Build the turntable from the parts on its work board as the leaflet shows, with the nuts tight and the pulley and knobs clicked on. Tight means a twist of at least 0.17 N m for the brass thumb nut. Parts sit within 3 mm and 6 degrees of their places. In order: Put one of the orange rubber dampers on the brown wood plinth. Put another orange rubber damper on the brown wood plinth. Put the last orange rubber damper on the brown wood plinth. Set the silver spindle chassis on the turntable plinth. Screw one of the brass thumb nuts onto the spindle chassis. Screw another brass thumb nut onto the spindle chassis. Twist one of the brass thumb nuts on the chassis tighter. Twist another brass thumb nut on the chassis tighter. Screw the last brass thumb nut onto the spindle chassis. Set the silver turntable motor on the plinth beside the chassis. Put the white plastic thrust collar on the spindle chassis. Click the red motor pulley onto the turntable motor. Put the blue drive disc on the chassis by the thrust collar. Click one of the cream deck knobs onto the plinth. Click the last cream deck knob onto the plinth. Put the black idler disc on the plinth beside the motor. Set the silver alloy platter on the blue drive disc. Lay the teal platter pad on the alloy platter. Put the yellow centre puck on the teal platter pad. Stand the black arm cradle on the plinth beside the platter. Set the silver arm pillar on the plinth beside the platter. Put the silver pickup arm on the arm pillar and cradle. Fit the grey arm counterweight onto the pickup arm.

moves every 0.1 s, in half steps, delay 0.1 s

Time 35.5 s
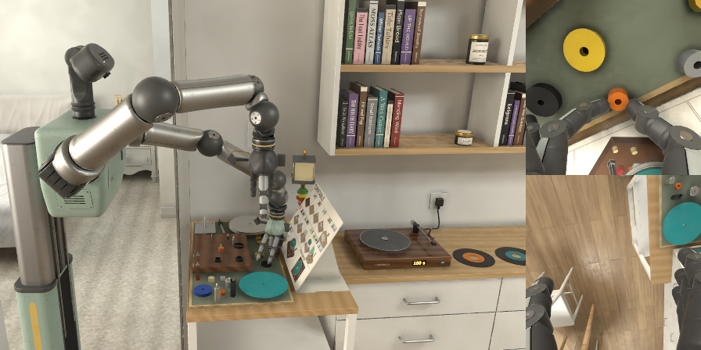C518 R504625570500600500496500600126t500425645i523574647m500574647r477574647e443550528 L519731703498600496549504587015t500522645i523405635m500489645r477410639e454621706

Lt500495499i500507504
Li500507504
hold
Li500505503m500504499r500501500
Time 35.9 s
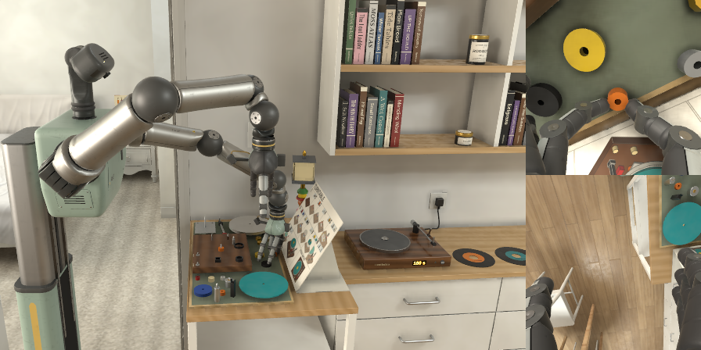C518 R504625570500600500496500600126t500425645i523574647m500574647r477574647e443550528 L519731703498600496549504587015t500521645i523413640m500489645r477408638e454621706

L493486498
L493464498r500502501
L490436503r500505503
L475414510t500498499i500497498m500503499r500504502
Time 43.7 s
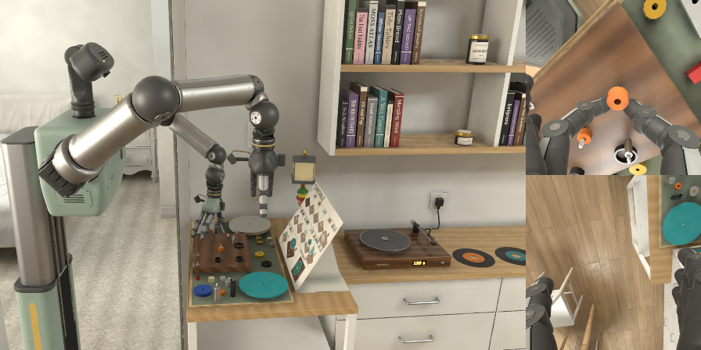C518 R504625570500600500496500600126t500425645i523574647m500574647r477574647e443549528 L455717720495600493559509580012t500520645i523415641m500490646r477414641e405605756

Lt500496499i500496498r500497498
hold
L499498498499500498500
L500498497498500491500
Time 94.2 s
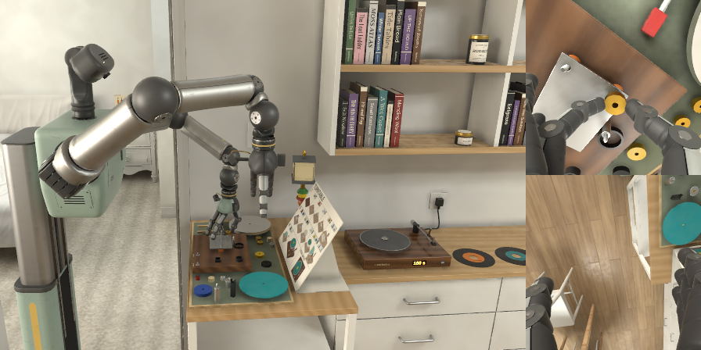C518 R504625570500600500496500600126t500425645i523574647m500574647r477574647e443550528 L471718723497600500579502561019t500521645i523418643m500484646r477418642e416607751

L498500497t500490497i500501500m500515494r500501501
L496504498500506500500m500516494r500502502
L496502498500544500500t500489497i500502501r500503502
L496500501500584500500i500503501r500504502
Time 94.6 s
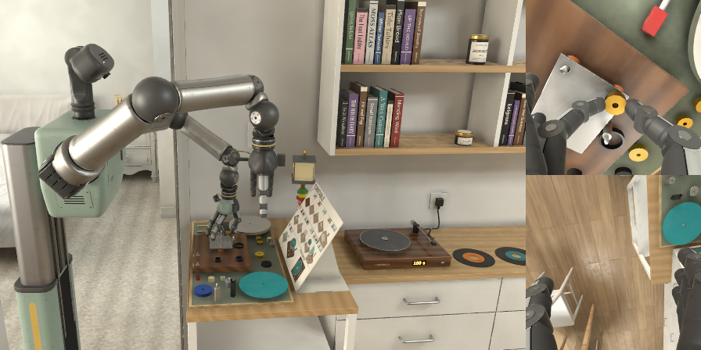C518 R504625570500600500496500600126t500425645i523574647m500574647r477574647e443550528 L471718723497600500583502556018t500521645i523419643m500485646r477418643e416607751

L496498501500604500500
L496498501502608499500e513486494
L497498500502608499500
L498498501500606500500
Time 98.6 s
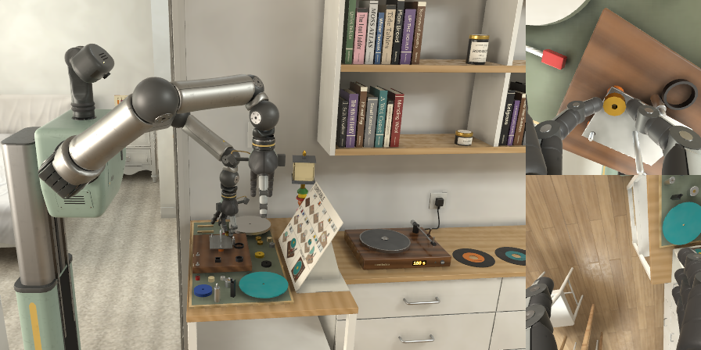C518 R504625570500600500496500600126t500425645i523574647m500574647r477574647e443550528 L471718723497600504560505420024t500523645i523408638m500481646r477407637e418605750

L496498498500394500500i500495496m500498501r500495496
L496498498500394500500i500492494r500493494
L499498498500392500500i500492493m500498501r500493494
L498498497500392500500t500498500i500493494m500501500r500494495
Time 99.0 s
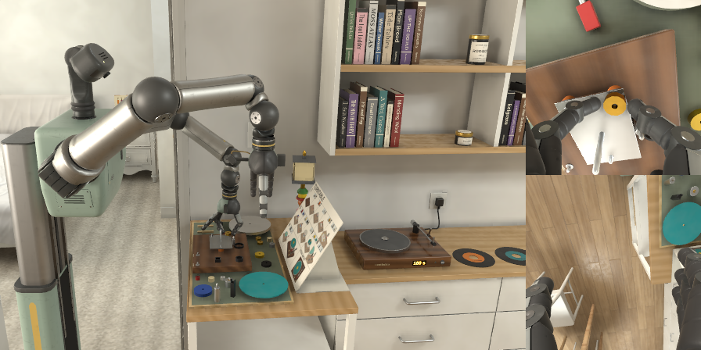C518 R504625570500600500496500600126t500425645i523574647m500574647r477574647e443550528 L471718723495600500599505488028t500524645i523402634m500479647r477402633e417607750

L496498498500394500500t500499500e493504503
L497496500500408500500t500496499i500499499m500507498r500500499
L499496498500482500500t500492498i500505504m500512496r500503503
L498500497500562500500t500489496i500506505m500516494r500506505
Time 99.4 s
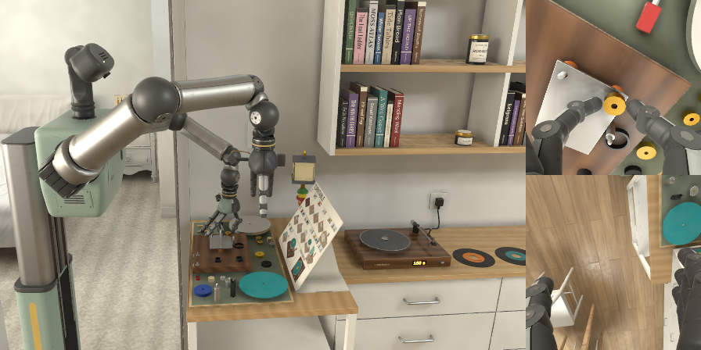C518 R504625570500600500496500600126t500425645i523574647m500574647r477574647e443550528 L470718723496600497585505553022t500522645i523398630m500482646r477399630e415609751

L500498497502600499500i500506505r500506505
L499498498502608499500t500490497i500506505m500513495r500508506
L498498497500606500500i500506505r500506504e517486492
L498496497500608500500i500507505r500503502
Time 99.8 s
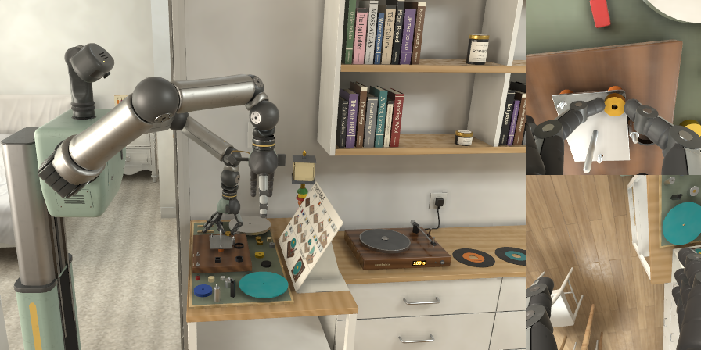C518 R504625570500600500496500600126t500425645i523574647m500574647r477574647e443550528 L470719723495600501599505484019t500520644i523405636m500484645r477409639e417608751

L498496497500608500500i500506504
L496496498500606500500
L498496497502606499500i500504502r500498498
L498498497502606499500t500493498m500510497r500498499e507488497
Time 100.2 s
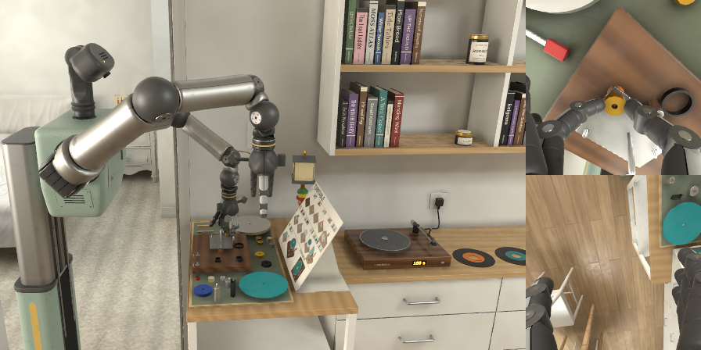C518 R504625570500600500496500600126t500425645i523574647m500574647r477574647e443550528 L471718724497600504556505417019t500521644i523412640m500484645r477414642e418605750

L499498498500606500500t500498499i500499500m500504499r500499499
L497496500500594500500t500501500m500499500r500499499
L497498500500520500500i500498499
L498498501500438500500t500501500
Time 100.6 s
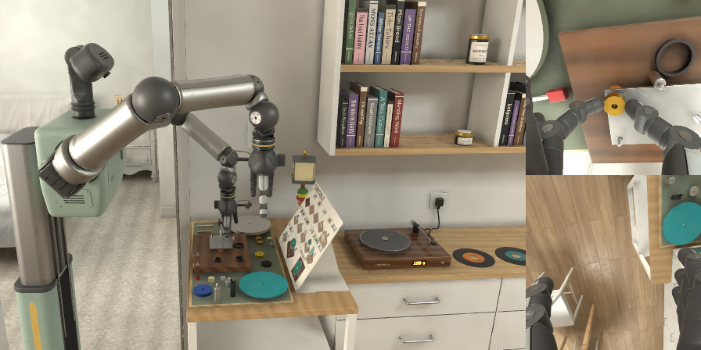C518 R504625570500600500496500600126t500425645i523574647m500574647r477574647e443550527 L471718724501600505492505400021t500522644i523411640m500482646r477417644e418603750

L500498500500400500500t500501500m500499500
L500498500500392500500t500501500i500499499m500498500r500494496e511508494
L499498498500392500500t500501500
L498498497500394500500
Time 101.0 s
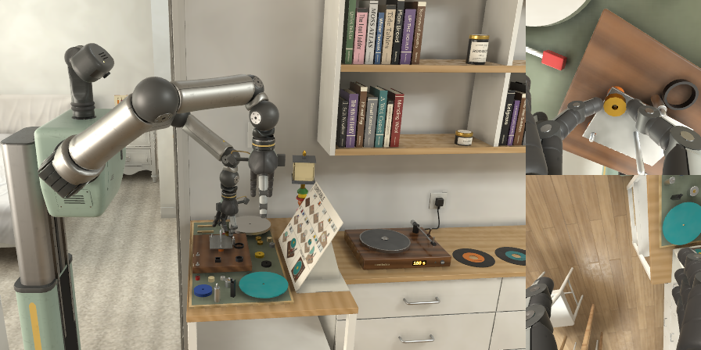C518 R504625570500600500496500600126t500425645i523574647m500574647r477574647e443550528 L471719724497600504560505420024t500523645i523412640m500481646r477418644e418605750

L496498498500394500500i500495497m500499500r500490494
L496498498500392500500i500491494m500498501r500485490
L498498497500394500500i500490493m500498501r500488492e502506499
L499498498500394500500t500499500i500491492m500500501r500486489
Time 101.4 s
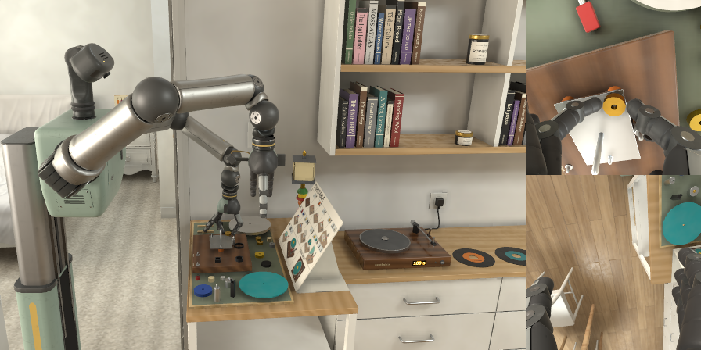C518 R504625570500600500496500600126t500425645i523574647m500574647r477574647e443550528 L471719724495600500599505487026t500523645i523405636m500480646r477409639e417608750

L500496497500392500500t500500501
L496498498500400500500t500497499i500498498m500506498r500494495
L496498498500438500500t500499500i500498498m500501500r500497497
Li500499499m500501500
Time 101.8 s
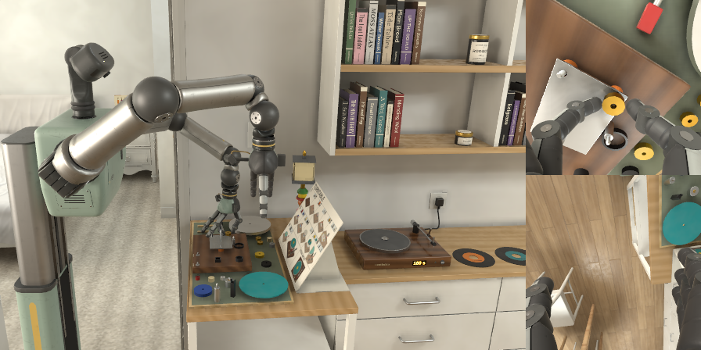C518 R504625570500600500496500600126t500425645i523574647m500574647r477574647e443550527 L470719723496600497581505558023t500522645i523399630m500481646r477399630e415609751

Lt500496499i500501501m500506498r500500499
Lt500492498i500505504m500513496r500502502
L499496498500508500500t500490496i500506505m500515494r500505504
L499496498502544499500t500491497i500506505m500514495r500506505
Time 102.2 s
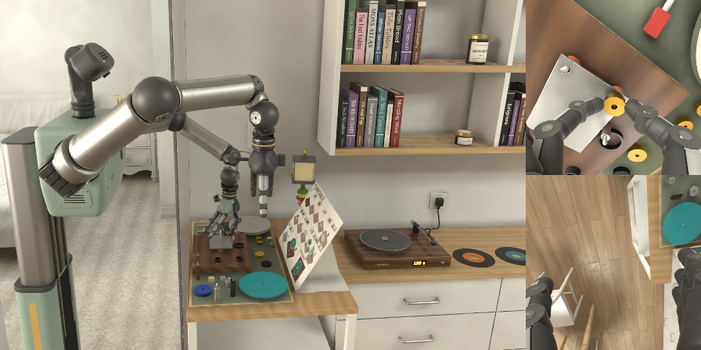C518 R504625570500600500496500600126t500425645i523574647m500574647r477574647e443550527 L470719723496600497580505560020t500521644i523401632m500483646r477402633e415610752

L499498498502584499500t500490497i500506505m500515495r500506505
L498496497500604500500i500507505r500506504e522488490
L498496497500606500500i500507504
L499496498500606500500t500491497i500507504m500514495r500502501
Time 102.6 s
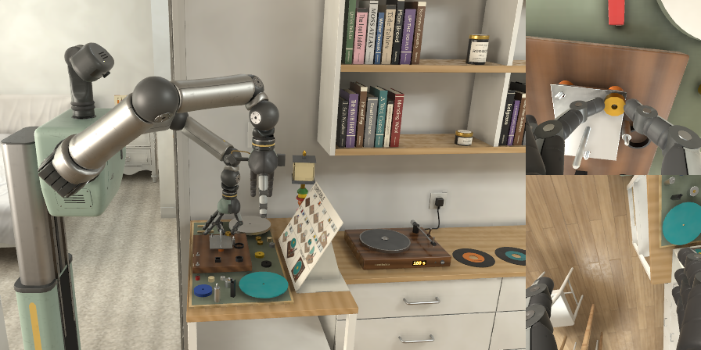C518 R504625570500600500496500600126t500425645i523574647m500574647r477574647e443550527 L470718723495600500600505503019t500520644i523408638m500484646r477411640e417608751

L499496498500608500500t500492498i500507504m500512496
L498498497502606499500t500493498i500507504m500510496
L498498497502608499500t500494498i500507504m500509497e509486495
L498498497500608500500t500495498i500507503m500508497
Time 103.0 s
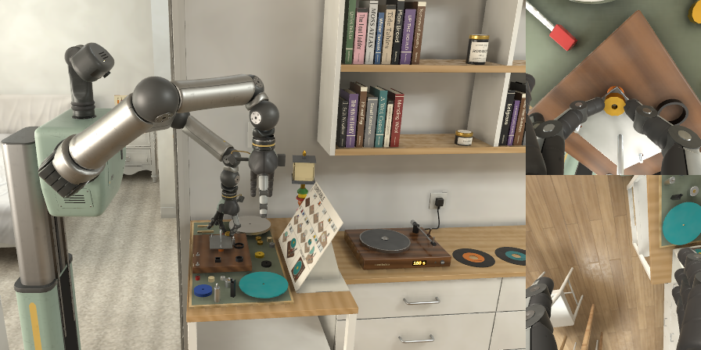C518 R504625570500600500496500600126t500425645i523574647m500574647r477574647e443550527 L471719724497600504572505431019t500521645i523417642m500483646r477416643e418607750

L499498498500608500500t500496499i500503502m500505498r500496498
L497498500500606500500t500499500i500499499m500502500r500499499
L497498500500592500500t500501500i500496498m500501500r500501500
L496498498500520500500m500499500r500501501
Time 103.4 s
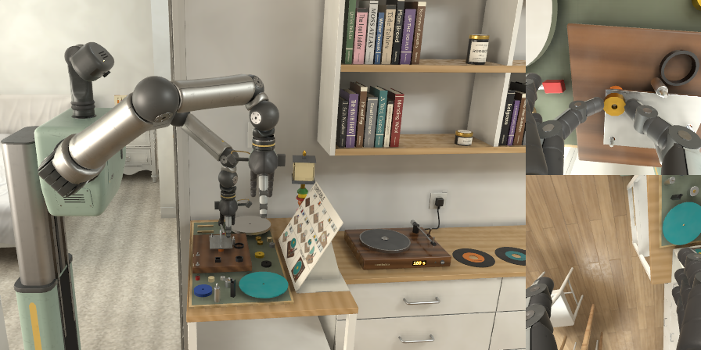C518 R504625570500600500496500600126t500425645i523574647m500574647r477574647e443550527 L471719724500600505501505400021t500521645i523420644m500482646r477415642e418604750

L496496498500438500500t500501500e509502495
L497498500500400500500t500501500m500499500
L500496500500392500500t500503500i500496498m500497500r500498499
L497498500500392500500r500497498
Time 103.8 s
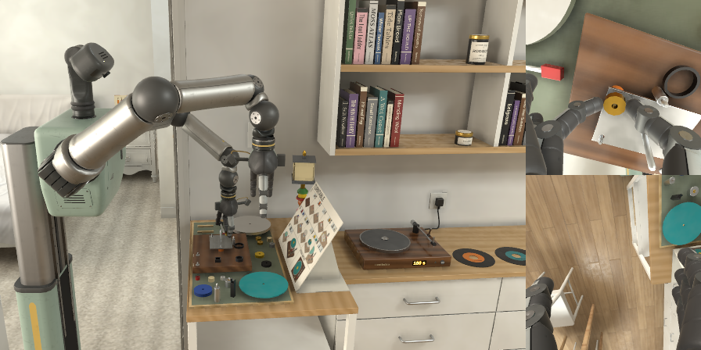C518 R504625570500600500496500600126t500425645i523574647m500574647r477574647e443550527 L471719724498600504542505409023t500523645i523417642m500481646r477415643e418604750

L497498500500392500500
L496498498500392500500i500493496m500498500r500494496e507508497
L498498497500392500500t500499500i500489493r500491493
L500496497500392500500t500499500i500488492r500492495
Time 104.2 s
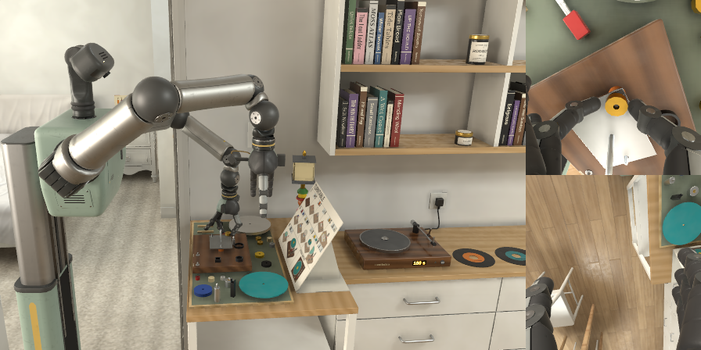C518 R504625570500600500496500600126t500425645i523574647m500574647r477574647e443550527 L470719724495600501595505468028t500525645i523411639m500479646r477412641e418607750

L498498497500392500500t500498500i500489491m500502500r500487490
L498498497500392500500t500496500m500504500
L498498497500408500500t500497499i500497497m500505499
L499498498500482500500t500499500m500501500e507498497
